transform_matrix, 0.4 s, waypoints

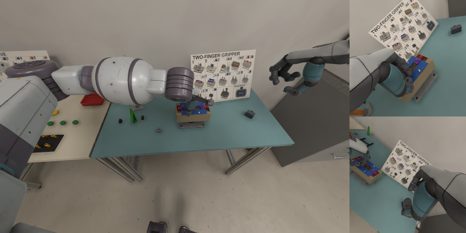R 614 -298 300, 0 0 -100, 90 43 0, 13, tips 24 34 133, 26 82 135, 9 54 93. L 602 12 132, 2 0 -100, -98 17 -2, 24, tips 22 -36 153, 34 -80 155, 9 -80 154. Base. Head 11 51. Camera 202 14 560, 62 12 -77, 18 -98 0
right matrix: -0.430 0.903 0.004 0.614 0.903 0.430 -0.004 -0.298 -0.005 0.002 -1.000 0.300; gripper: 0.013; thumb: 0.024 0.034 0.133; index: 0.026 0.082 0.135; middle: 0.009 0.054 0.093
left matrix: -0.172 -0.985 0.017 0.602 -0.985 0.172 0.000 0.012 -0.003 -0.017 -1.000 0.132; gripper: 0.024; thumb: 0.022 -0.036 0.153; index: 0.034 -0.080 0.155; middle: 0.009 -0.080 0.154
base: 0.000 0.000 0.000
head: 0.185 0.885

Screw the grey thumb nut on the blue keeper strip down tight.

right matrix: -0.428 0.904 -0.002 0.615 0.904 0.428 -0.007 -0.297 -0.005 -0.005 -1.000 0.300; gripper: 0.015; index: 0.025 0.082 0.135
left matrix: -0.499 -0.867 0.017 0.602 -0.867 0.499 -0.004 0.012 -0.005 -0.017 -1.000 0.132; gripper: 0.013; thumb: 0.022 -0.046 0.150; index: 0.033 -0.073 0.153; middle: 0.009 -0.074 0.152
base: 0.000 -0.001 0.001
head: 0.180 0.883
